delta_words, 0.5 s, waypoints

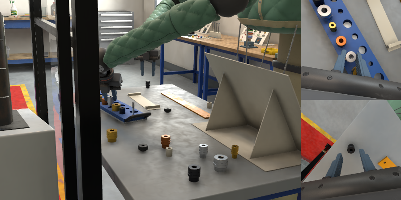R -8 386 1890, 0 100 0, 98 0 -22, 43. L -154 400 1471, 8 82 57, 99 0 -14, 25. Base. Camera 462, 0 27 96, 100 -1 0

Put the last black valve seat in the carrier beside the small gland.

R near 1 tipaway 0 L down 14 tipaway 0 close 12 B500500500
